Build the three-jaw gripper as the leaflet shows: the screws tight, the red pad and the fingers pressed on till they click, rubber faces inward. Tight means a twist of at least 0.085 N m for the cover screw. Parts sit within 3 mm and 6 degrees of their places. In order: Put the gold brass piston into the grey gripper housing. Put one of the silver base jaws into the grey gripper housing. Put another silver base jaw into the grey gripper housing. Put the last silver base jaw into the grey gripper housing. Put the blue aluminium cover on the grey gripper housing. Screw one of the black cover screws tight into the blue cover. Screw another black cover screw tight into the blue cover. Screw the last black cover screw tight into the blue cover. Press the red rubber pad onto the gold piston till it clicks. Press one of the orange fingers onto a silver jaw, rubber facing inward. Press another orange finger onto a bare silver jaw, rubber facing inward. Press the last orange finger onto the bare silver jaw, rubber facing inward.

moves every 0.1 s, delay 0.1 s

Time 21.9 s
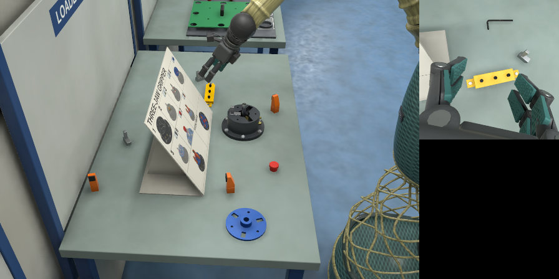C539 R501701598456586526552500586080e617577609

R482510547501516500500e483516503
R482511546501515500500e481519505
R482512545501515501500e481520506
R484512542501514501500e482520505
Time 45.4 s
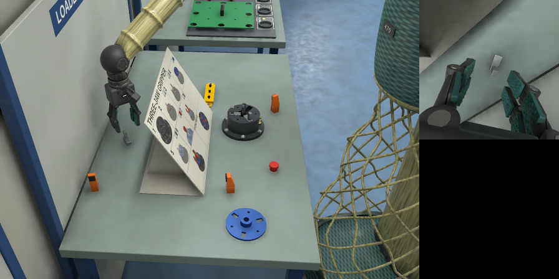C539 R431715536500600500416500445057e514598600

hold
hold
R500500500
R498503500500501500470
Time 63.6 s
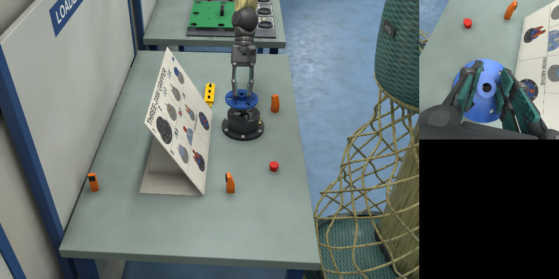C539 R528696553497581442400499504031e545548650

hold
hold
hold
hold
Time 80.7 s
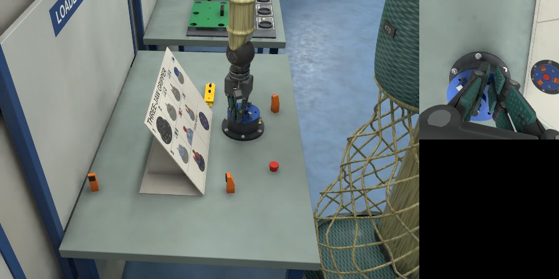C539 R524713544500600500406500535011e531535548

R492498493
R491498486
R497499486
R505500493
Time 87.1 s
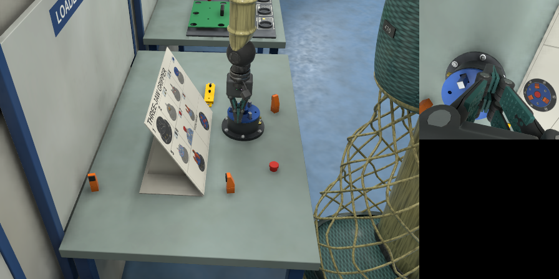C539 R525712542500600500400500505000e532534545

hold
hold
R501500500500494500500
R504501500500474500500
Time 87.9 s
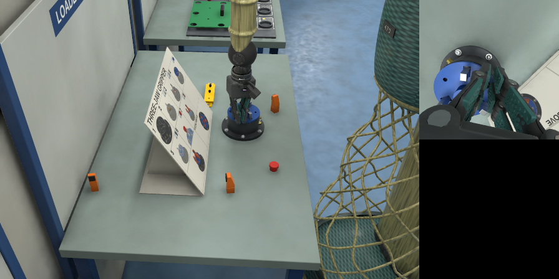C539 R526713542500600500406500467008e532535546

R501500499500506500500
R499500499500523500500
R497500499500539500500
R496500500500545500500
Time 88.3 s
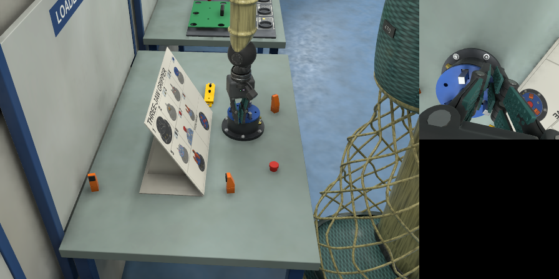C539 R525713542500600500401500489008e532535546

R495500501500546500500
R495500502500546500500
R496500502500540500500
R497500501500522501500
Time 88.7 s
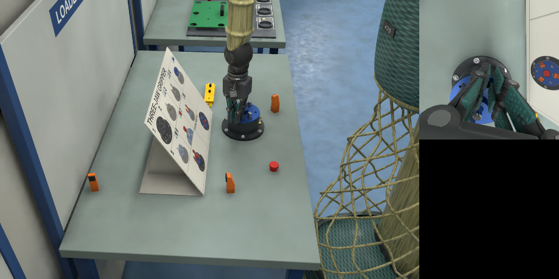C539 R523713542501600500416501554009e533535543

hold
R499500500500501500500
hold
hold
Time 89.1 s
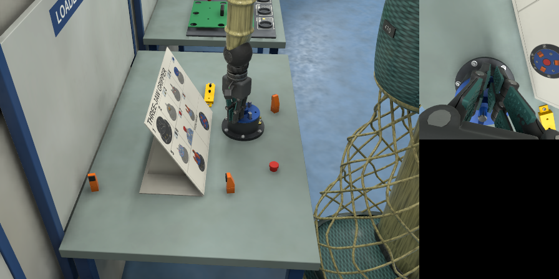C539 R523713543501600500423501564009e533535543

R498500502500521501500
R496500504500538501500
R497500503500528500500
hold
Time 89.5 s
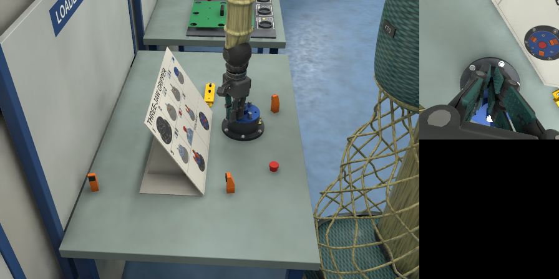C539 R522713544501600499450501586008e533535543

hold
R498499503500521500500
R497499505500539500500e506501483
R498499504501528501500e504501488
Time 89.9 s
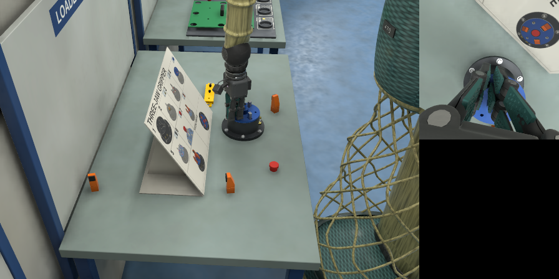C539 R522713544501600499473502596009e534536538

R499499502502510501500e502500494
Re501500498
Re501500498
R499500501500499500500e500500500
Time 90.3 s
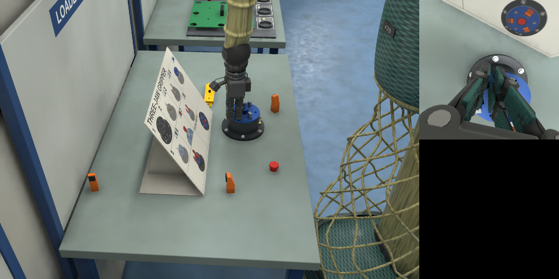C539 R521713545500600500490500599009e535536536

Re500500500
R500500500500500500500
hold
hold
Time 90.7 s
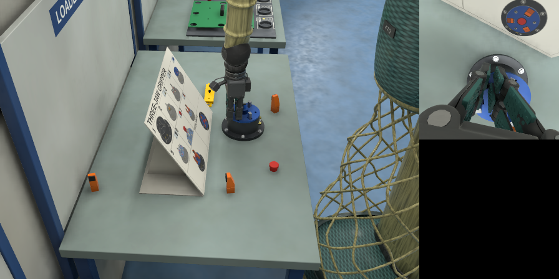C539 R521713545501600500490500600009e535536535

hold
R500500500500500500515
R500500500500500500505
R500499500
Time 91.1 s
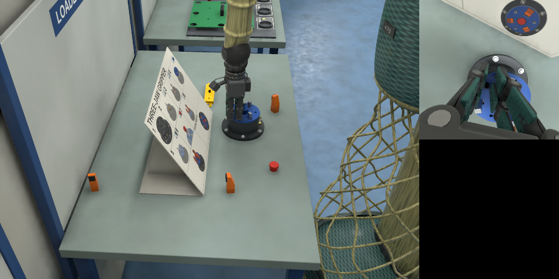C539 R521713545501600500490500600022e535536535

R500491500500499500500
R500480501500499501522e515484485
R499475506e514479495
R496475513e512479503
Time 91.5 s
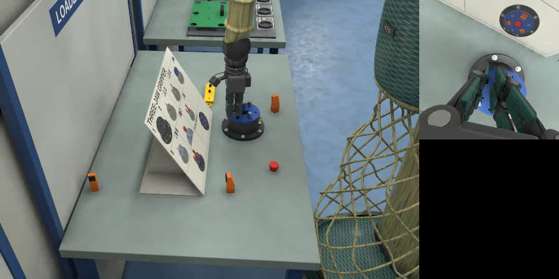C539 R521707545500600500489500599019e538532532

R493480527500499499500e506485510
R489484541
R486488548500499500500
R485490550
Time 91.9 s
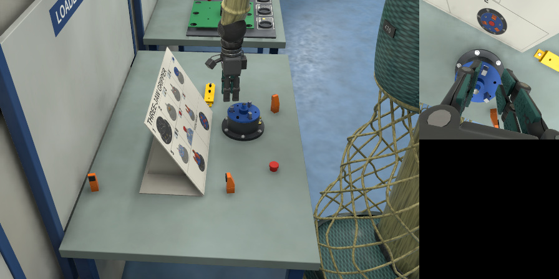C539 R517699559500600500488500599036e541525538

R486494551501499500500
R487499551
R486505550501499500500
R485510550500499500500
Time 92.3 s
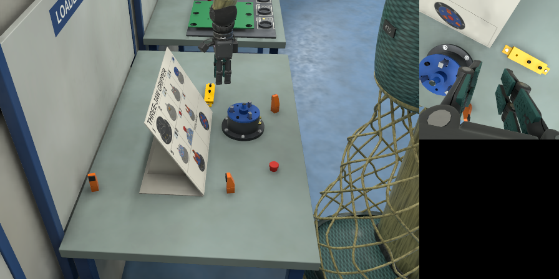C539 R511697581500600500487500599036e537525551

R487518548500499500500
R489525543
R491532533501499500500
R494536521
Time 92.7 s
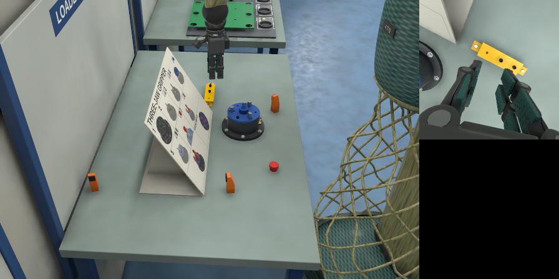C539 R505706601501600499486501599036e529533568

R497533510
R499529504
R500517501
hold
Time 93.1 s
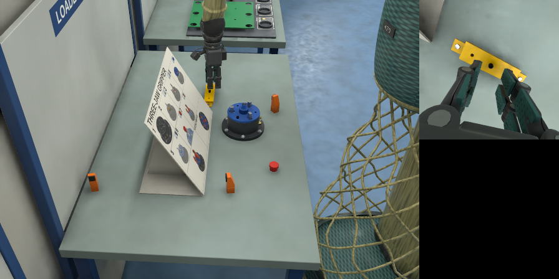C539 R504720606501600500485500599036e522546578

R500499498
hold
hold
hold
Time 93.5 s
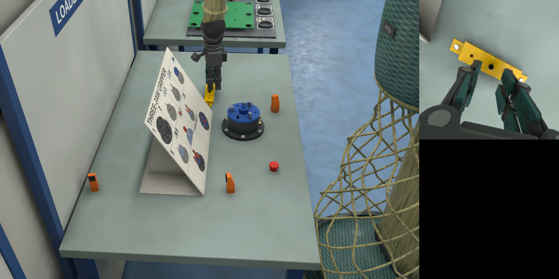C539 R503720606501600500485500599036e522547580

hold
R500499499
hold
hold
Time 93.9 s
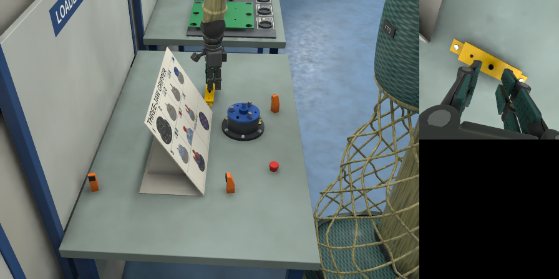C539 R503720606501600500485500599036e522547580

hold
R501507499500500501484
R502514499
R502515500
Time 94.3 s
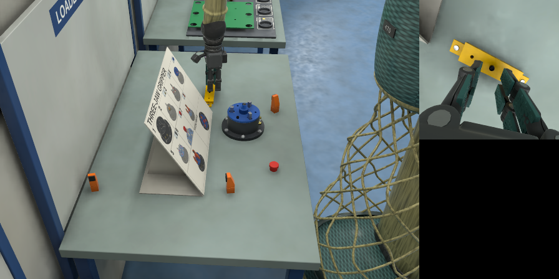C539 R504722605500600500485500599026e522547582

R501512500
R501506500
hold
R500499499
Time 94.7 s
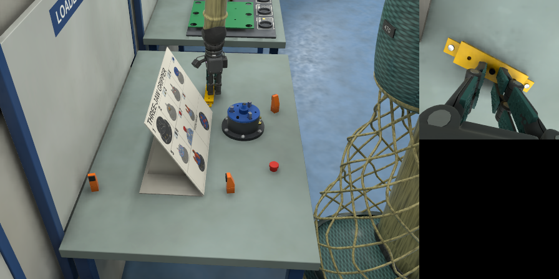C539 R504727606500600500485500599020e520551586

R500500499500500500480
hold
hold
hold
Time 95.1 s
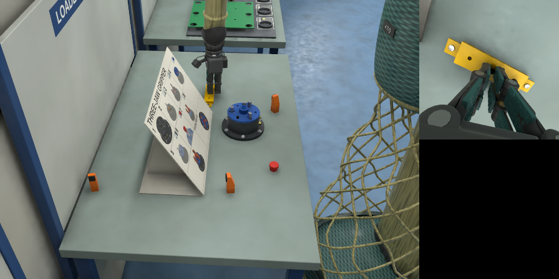C539 R504727605500600500485500599009e520551586

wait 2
R500487500
R500473500
R501459498
R503450495500498500500
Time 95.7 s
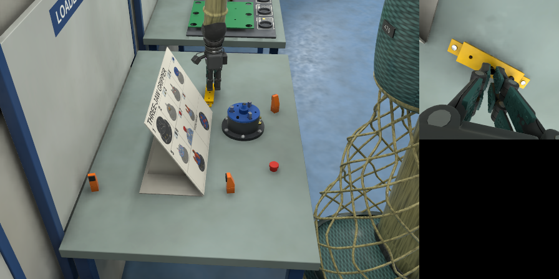C539 R504721606500600500485500599009e522546584

R509449489501495499500
R515453480500492499500
R522462470500488499500
R528472464500484499500
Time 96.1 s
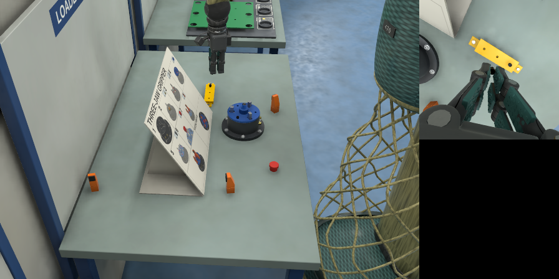C539 R506702602499600500480500598009e531528572

R532482460500482499500
R533490457500481499500
R534498456500481500500
R533503457499481500500
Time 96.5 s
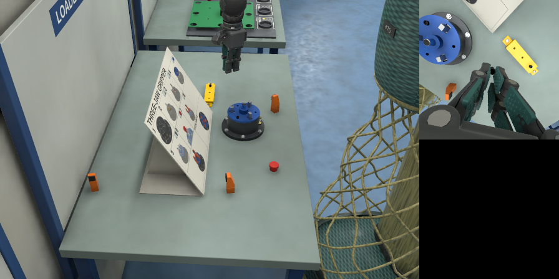C539 R521691584500600501453499588009e540516568

R533509458499481499500
R531515459499482499500
R528523462499484500500
R523528469499487500500
